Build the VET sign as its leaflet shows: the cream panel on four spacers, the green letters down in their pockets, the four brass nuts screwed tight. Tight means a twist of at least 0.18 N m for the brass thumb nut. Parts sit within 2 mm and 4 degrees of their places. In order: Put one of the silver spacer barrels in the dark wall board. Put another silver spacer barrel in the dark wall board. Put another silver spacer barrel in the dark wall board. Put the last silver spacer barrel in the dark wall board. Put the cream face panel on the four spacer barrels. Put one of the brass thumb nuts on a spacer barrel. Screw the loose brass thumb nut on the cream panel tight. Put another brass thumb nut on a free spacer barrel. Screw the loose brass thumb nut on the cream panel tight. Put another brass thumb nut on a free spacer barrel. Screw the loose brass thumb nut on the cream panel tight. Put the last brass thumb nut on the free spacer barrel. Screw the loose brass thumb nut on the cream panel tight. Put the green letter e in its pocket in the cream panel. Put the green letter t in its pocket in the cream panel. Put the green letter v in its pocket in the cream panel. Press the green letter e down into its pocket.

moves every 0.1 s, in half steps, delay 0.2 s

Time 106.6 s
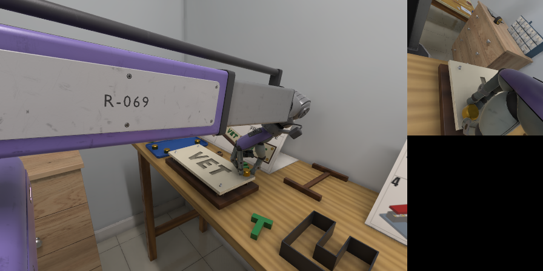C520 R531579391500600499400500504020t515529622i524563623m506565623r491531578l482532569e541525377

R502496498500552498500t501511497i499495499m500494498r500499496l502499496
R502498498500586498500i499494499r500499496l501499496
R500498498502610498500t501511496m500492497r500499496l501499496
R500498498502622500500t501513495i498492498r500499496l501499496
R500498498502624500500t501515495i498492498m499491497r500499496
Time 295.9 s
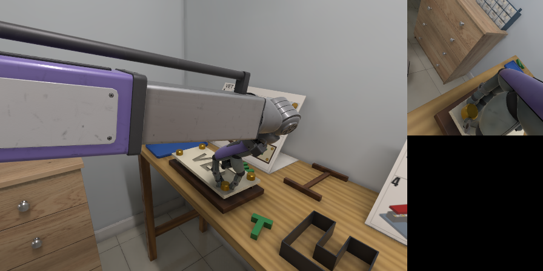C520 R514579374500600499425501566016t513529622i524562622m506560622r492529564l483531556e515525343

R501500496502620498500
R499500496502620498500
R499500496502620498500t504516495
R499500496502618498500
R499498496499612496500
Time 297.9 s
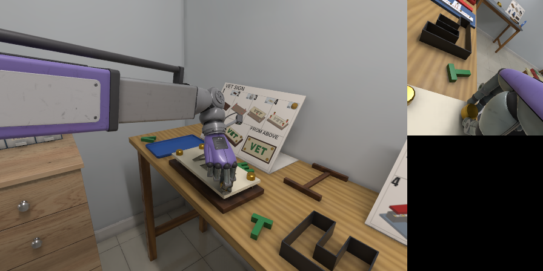C520 R513579373501600501504501400016t514530622i523563623m506560623r492529564l483531556e492525380

Ri500501500m500501500r499500500l499500500
Rr500500499l501500500
Rt501500500i500501500m500501500r500500499l501500500
Rt501499500m500501500
R500498498t501495500i500505500m500505500r500500501l500500501
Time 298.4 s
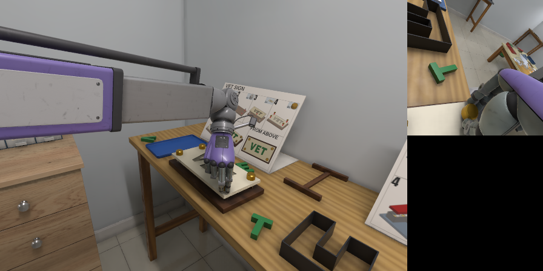C520 R513579373501600500490500400020t514528622i523564623m506562623r492529564l483531556e496525382

Rt501495500i500506500m500510499r500501507l500500506
Rt500497500m500510499r500501506l500500510
Rt501500500i500502500m500505500l500500506
Rt500501500r499501503l500501507
Rm500499501r499501503l500501506
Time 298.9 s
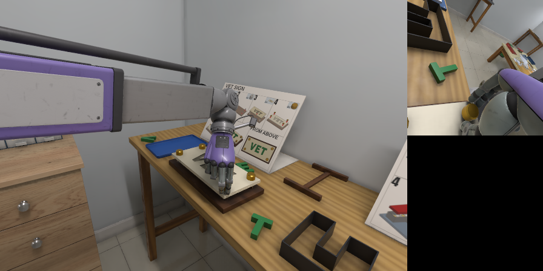C520 R513579373500600500491500400033t515523622i523570623m506572622r492530571l482531564e496525382

R500498498500486500500m500499500r499501503l500501506
R502498500500462500500r500501503
R502498500500430500500r500501502
R502498500500402500500r500500502l500501502
R500498498502384500500
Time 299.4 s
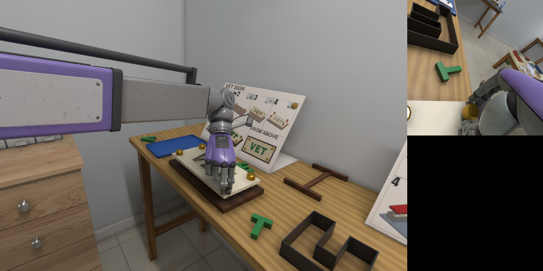C520 R514580373500600500514500401031t515524622i523570623m506571623r492532577l482532569e491525381

R500496498502378498500i501500500
R499496496502376498500
R499496496502376498500
R499496496502376498500
R499496496502374498500
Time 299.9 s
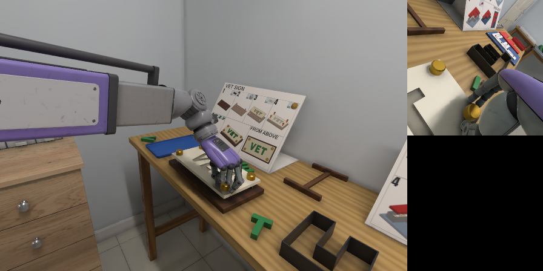C520 R514580373499600500591501459031t515524622i524570623m506571623r491531578l481532570e473524362

R499496496502378498500
R499496496504386499500
R502496498504394499500
R502496498504398499500
R504496497504396499500
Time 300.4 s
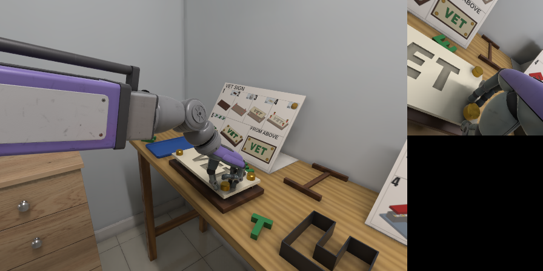C520 R513579373499600499585501553031t515524622i524570623m506571623r491531578l481532570e474523339

R504496497504392499500
R502496498502384502500
R502496500502378502500
R502496500502374502500
R502496500503374504500
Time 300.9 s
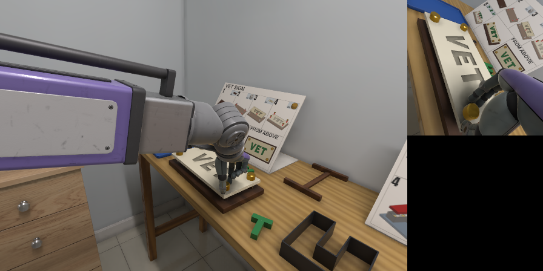C520 R514579373501600499508501600031t515524622i524570623m506571623r491531578l481532570e494524332

R502496498501376504500
R502496500500376502500
R500496500498376502500
R500496500498390502500
R502498498498410502500t500501500i500499500
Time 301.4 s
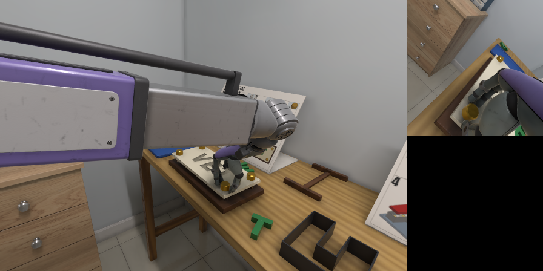C520 R514579373502600501417501556031t515524622i524570623m506571623r491531578l481532570e517524346

R500498498498444502500t500505500i500495500m500496500
Rm500495500
Rt500505500i500494500
Rt500505500i500494499m500495500
Rt500499500i500494499m500495500
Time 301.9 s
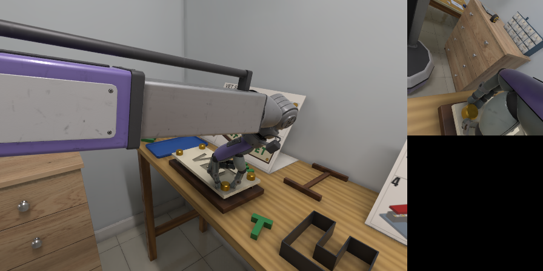C520 R514579373500600500401500516022t515528622i524565623m506566623r491531578l481532570e522524357

R500498498500498500500t500499500i499499500m500495500
Rt501506498i499498500m500499499l501500500
R502498498500500500500t501515496i498495499m500497498r500499497l501500498
Rt502520493i498491498m500493497r500499496l502499496
Rt502519493i498490497m499491496r500499496
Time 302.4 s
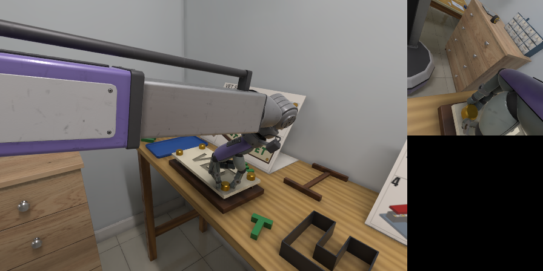C520 R514579373500600500401500516020t515529622i524564623m506564623r491531578l482532570e522524357

Ri499489497r500499496l502500496
R498496498500508500500r500499496l502500496
R500496498500530500500r500499496
R500496498500560500500t501514495i498491498m500494498r500499496l501499496
R497496496502592500500t501512496i498492498r500499496l500499496
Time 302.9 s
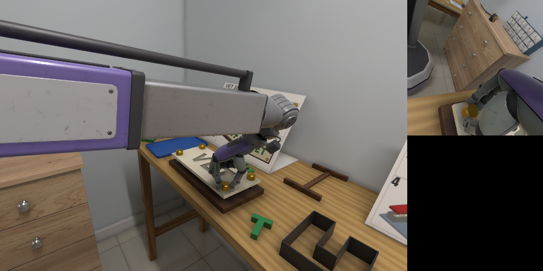C520 R514579373500600500404500528017t515531622i525564623m505563622r492530572l484531563e522525356

R497496496502612500500t502513496r500499496
R498496498502622500500t502515495i498491498r500499496l500500497
R500498498502626500500t503518494i498491498m500493497r500500496
R500498498502626500500t504519494i498490498m500492497r500500496l500501498
R500498498502626498500
